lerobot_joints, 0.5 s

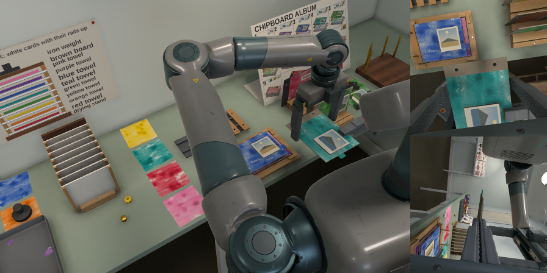R joints 67 74 -94 120 -5 55 -24, 389 -177 176, -19 98 0, 0 0 100, 1. L joints 103 3 -90 107 -78 86 -64, 439 -111 184, 0 0 -100, 19 -98 0, 128. Torso joints 626. Camera -182 380 966, 66 -18 -73, -33 -94 -7
{"right_j1.pos": 66.9, "right_j2.pos": 74.4, "right_j3.pos": -93.9, "right_j4.pos": 119.6, "right_j5.pos": -5.1, "right_j6.pos": 54.5, "right_j7.pos": -23.6, "right_grip.pos": 1, "left_j1.pos": 102.9, "left_j2.pos": 2.6, "left_j3.pos": -90.0, "left_j4.pos": 107.5, "left_j5.pos": -77.7, "left_j6.pos": 86.4, "left_j7.pos": -64.3, "left_grip.pos": 100, "t1.pos": 626.0}

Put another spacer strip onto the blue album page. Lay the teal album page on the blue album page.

{"right_j1.pos": 66.8, "right_j2.pos": 74.5, "right_j3.pos": -93.9, "right_j4.pos": 119.7, "right_j5.pos": -5.1, "right_j6.pos": 54.5, "right_j7.pos": -23.7, "right_grip.pos": 0, "left_j1.pos": 102.8, "left_j2.pos": 2.5, "left_j3.pos": -90.1, "left_j4.pos": 107.4, "left_j5.pos": -77.8, "left_j6.pos": 86.4, "left_j7.pos": -64.3, "left_grip.pos": 88, "t1.pos": 626.0}
